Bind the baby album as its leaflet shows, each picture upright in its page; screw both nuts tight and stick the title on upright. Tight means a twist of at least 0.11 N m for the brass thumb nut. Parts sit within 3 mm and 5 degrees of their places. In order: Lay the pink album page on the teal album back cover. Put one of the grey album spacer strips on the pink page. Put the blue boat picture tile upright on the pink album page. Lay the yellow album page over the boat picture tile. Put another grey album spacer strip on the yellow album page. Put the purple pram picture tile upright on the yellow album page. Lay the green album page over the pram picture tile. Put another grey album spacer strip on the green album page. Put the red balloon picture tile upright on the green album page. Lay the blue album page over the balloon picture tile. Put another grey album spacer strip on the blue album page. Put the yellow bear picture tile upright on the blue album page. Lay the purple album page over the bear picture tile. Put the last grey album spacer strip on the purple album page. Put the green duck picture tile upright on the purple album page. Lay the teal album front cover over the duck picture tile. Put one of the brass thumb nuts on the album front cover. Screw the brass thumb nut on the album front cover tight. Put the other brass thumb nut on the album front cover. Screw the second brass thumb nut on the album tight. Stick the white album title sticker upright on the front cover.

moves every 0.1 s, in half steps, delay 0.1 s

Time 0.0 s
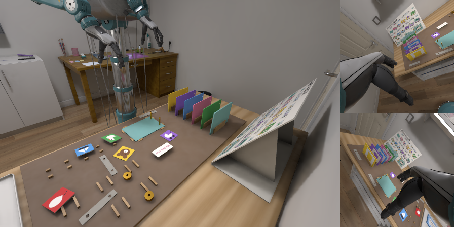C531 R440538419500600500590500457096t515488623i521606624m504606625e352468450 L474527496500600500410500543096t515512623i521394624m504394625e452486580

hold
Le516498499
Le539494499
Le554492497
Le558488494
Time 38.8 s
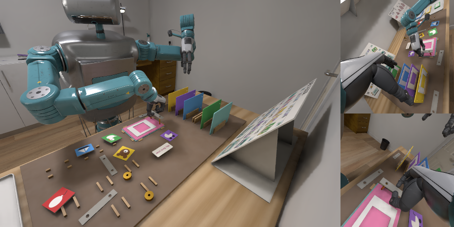C531 R488593405490599509570500571006t518531607i518561608m506544564e413554353 L521547447500600500491500600096t515512623i521394624m504394625e531545525

R497502499
R499502498
R501502497
hold
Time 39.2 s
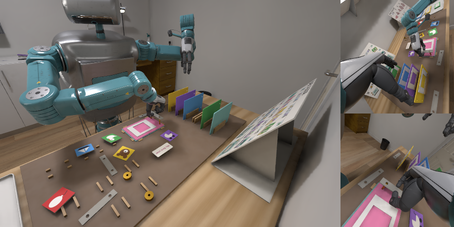C531 R487593405490599509570500571006t518531607i518561608m506544564e412554353 L521547447500600500491500600096t515512623i521394624m504394625e531545525

hold
R501502502
hold
hold
hold
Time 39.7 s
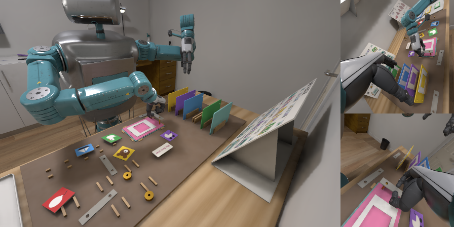C531 R488594405490599509570500571006t518531607i518561608m506544564e413554353 L521547447500600500491500600096t515512623i521394624m504394625e531545525

R500514500
R500530500499502503500
R500538500
R500532500
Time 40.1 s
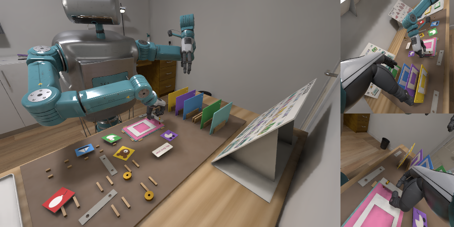C531 R487598405489599509571501570006t518531607i518561608m506544564e413556353 L521547447500600500491500600096t515512623i521394624m504394625e531545525

R500520500
hold
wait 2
Rt500503498i501496498
Rt499500500i500499500
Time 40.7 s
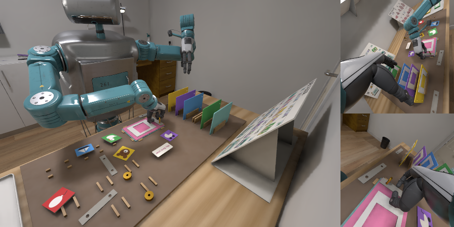C531 R488601405489599509571502570006t518531607i518561608m506544564e412558354 L521547447500600500491500600096t515512623i521394624m504394625e531545525

Rt500499500i500501500
Rt500498500i500502500
Rt500497501i499503500
Rt500494500i499508499m500499504
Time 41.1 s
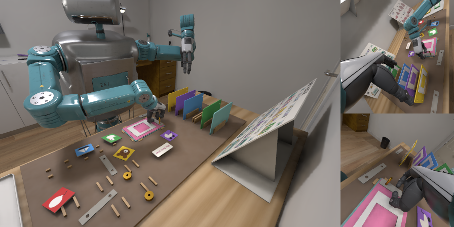C531 R488601405489599509571502570007t517530607i518561608m506544564e412558354 L521547447500600500491500600096t515512623i521394624m504394625e531545525

Rt500495500m500500506
Rt500497499m500500506
Ri500501500m500500506
Rm500500505
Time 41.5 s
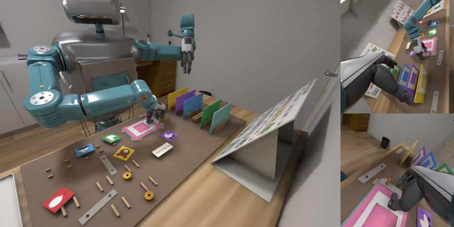C531 R488601405489599509571502570016t517525607i517569607m506544569e412558354 L521547447500600500491500600096t515512623i521394624m504394625e531545525

R500494500
R500484500m500500502
R500466500
R500448500
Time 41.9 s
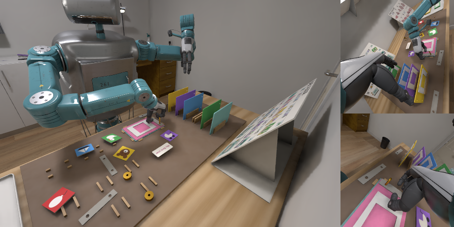C531 R488600405489599509571502570016t517525607i517568608m506544574e412557354 L521547447500600500491500600096t515512623i521394624m504394625e531545525

R498442501e506464494
R498448501
R500464500
hold
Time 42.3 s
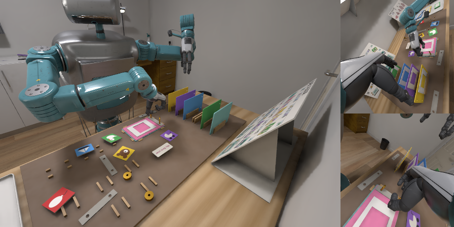C531 R487590405489599509571501570016t517525607i517568608m506544574e413551353 L521547447500600500491500600096t515512623i521394624m504394625e531545525

hold
R500500500
hold
R490500492499500498500t499495500i499506500
R469500477498502497500t498492501i498511502
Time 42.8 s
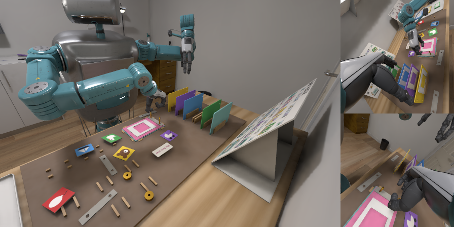C531 R487587405489599509571502570016t517525607i517568608m506544574e414550353 L521547447500600500491500600096t515512623i521394624m504394625e531545525

R447500460498504497500t498488504i498512504
R428502446496504498500
R421502438496504498500
R417502436498504497500i500501501e399496471
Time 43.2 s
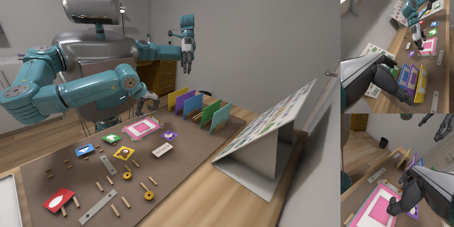C531 R477587397492599507573501569033t516514610i515580611m506544574e402551347 L521547447500600500491500600096t515512623i521394624m504394625e531545525

R416504437496504498500e396492478
R416504437496502498500e397494487
R417504436497502499500e398494495
R417506436499504498500e396492504
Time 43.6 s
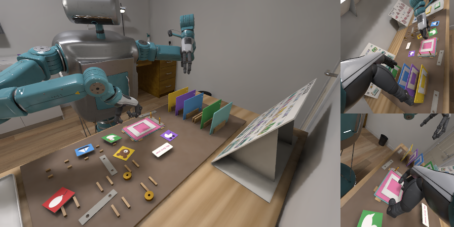C531 R462587385495600505575501567035t515512611i515581612m506544574e379550342 L521547447500600500491500600096t515512623i521394624m504394625e531545525

R417506436498504497500
R417508436496504498500
R419512438496504498500
R420516439496504498500
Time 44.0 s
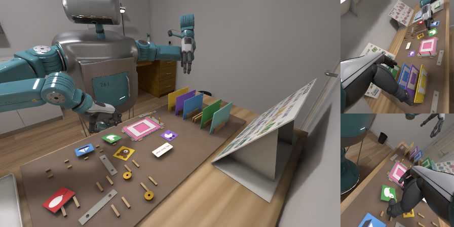C531 R442589369498600503577500564035t515512611i515581612m506544574e356548344 L521547447500600500491500600096t515512623i521394624m504394625e531545525

R429520448497504499500
R448524459497504499500
R471520476497502499500
R486510490
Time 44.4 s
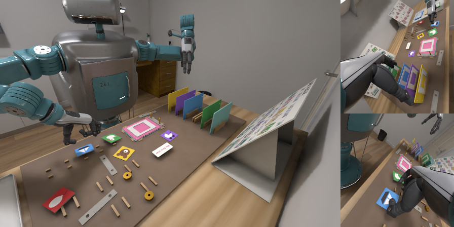C531 R427593358500600501579500562035t515512611i515581612m506544574e340545349 L521547447500600500491500600096t515512623i521394624m504394625e531545525

hold
hold
hold
hold
R503516501
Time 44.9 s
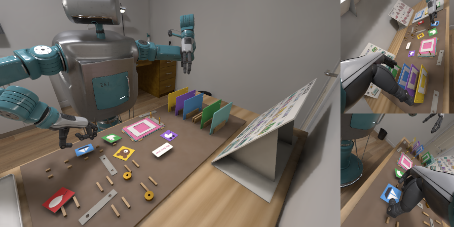C531 R426594356500600500579500562035t515512611i515581612m506544574e339545350 L521547447500600500491500600096t515512623i521394624m504394625e531545525

R503530501
R502532499
R500528500
R500522500
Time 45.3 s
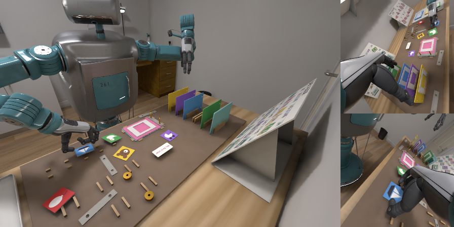C531 R426600356500600500579500562035t515512611i515581612m506544574e339546350 L521547447500600500491500600096t515512623i521394624m504394625e531545525

R500518500
R500510500
hold
hold
